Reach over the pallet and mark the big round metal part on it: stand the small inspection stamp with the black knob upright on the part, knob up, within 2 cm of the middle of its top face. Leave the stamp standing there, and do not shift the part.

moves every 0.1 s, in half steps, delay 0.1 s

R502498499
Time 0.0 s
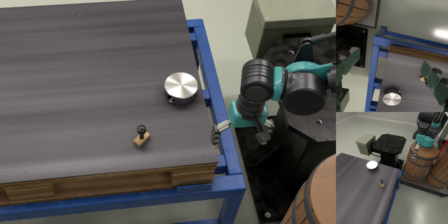C554 R557759417499600500401499486116

R490502507
R470510520
R449516532
R435520540
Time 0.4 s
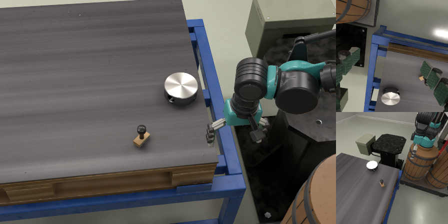C554 R551761421500600500401499486116

R425524542
R418526544
R416528548
R419528551501500502483
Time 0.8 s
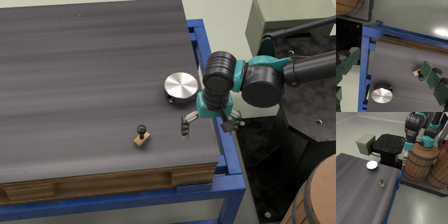C554 R532768432500600499401500486116

R417530553
R414532552501500502465
R412534552
R413538551501500502460
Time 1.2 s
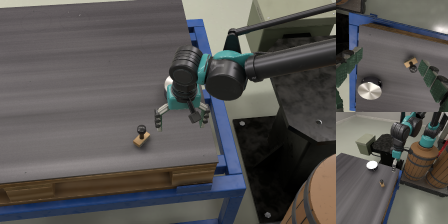C554 R515775442500600499401500486097

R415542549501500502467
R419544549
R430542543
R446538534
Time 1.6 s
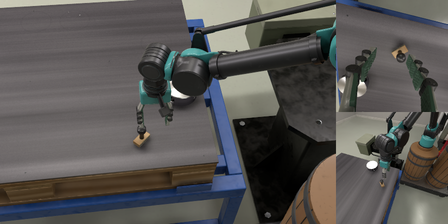C554 R498785453500600500401500486064

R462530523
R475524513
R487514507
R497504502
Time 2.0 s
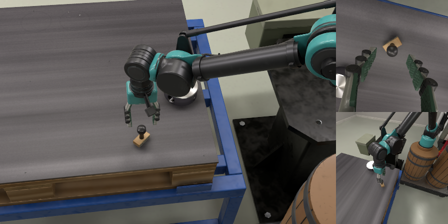C554 R491791457500600500401500486064

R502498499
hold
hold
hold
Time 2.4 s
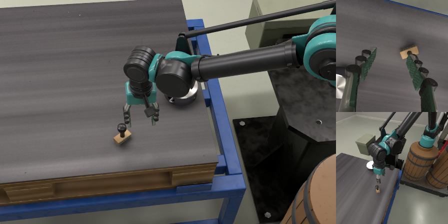C554 R491791457500600500401500486064

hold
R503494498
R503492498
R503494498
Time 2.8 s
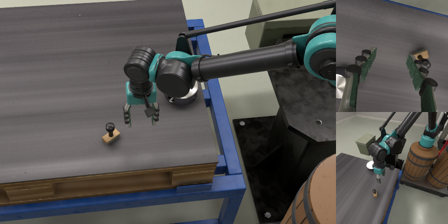C554 R491791456499600500401499486064

hold
hold
R487498502
R469498505
R451498504
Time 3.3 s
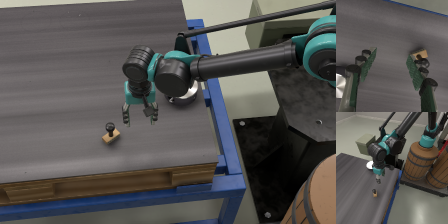C554 R487791457500600500401500486064

R439496505
R426496507
R421502508
R435522505
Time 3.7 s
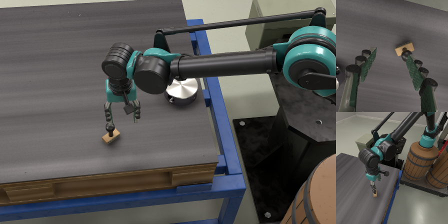C554 R473791458500600500401500486064

R456540504
R478546501
R492542499500500503488
R499530498
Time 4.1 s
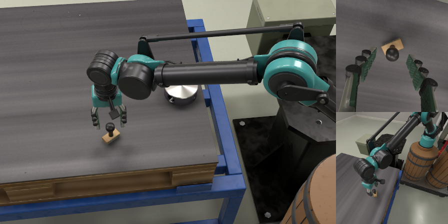C554 R466802459499600500401499486064

R501518502500500500460
R503508500500500500460
R503502500500500500460
R503496500501500502469
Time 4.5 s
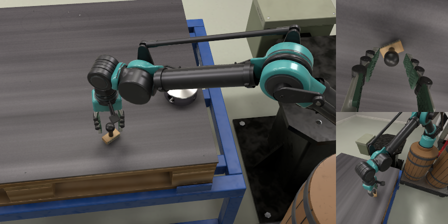C554 R466804459500600500401499486039

hold
R502496499500500500500
hold
R502494499
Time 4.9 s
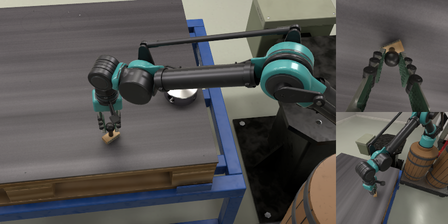C554 R466804459499600500401499486028

R501478502500500500504
R502458503
R510440507
R521430515
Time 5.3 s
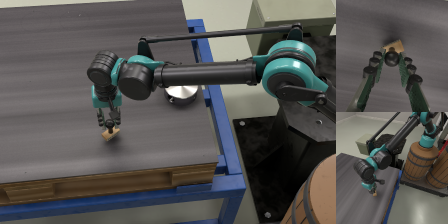C554 R467797460500600500401500486028

R541428532
R561434547
R574448558
R579466564
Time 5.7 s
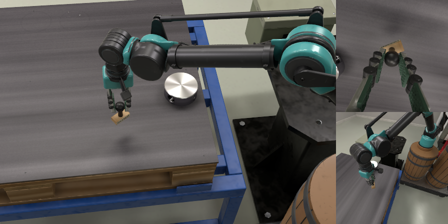C554 R478784469499600500401499486028

R583484566
R585494567
R587496568
R585494569
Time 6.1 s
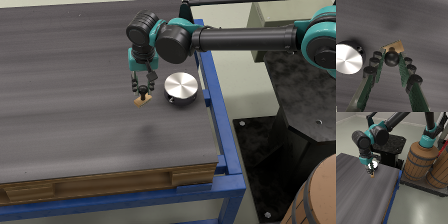C554 R496782484499600499401499486028

R584498572
R586502574
R582504569
R576504561
